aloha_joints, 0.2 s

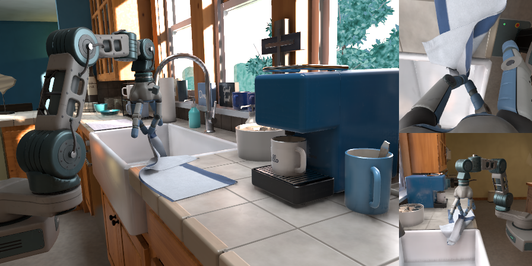R joints 43 -83 15 80 6 84 -105, 490 136 115, 2 0 -100, -76 65 -1, 0, tips 0 -6 159, 107 0 151, 0 11 160, -107 0 151. Torso joints 533. Camera 174 -940 285, 42 89 -17, 90 -43 -5
[0.747, -1.451, 0.265, 1.400, 0.096, 1.459, -1.824, 0.00, 0.000, -0.006, 0.159, 0.107, 0.000, 0.151, 0.000, 0.011, 0.160, -0.107, 0.000, 0.151, 0.533]

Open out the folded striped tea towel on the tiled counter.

[0.763, -1.569, 0.208, 1.515, 0.011, 1.415, -1.758, 0.00, 0.000, 0.003, 0.155, 0.107, 0.000, 0.151, 0.000, -0.001, 0.154, -0.108, 0.000, 0.150, 0.533]
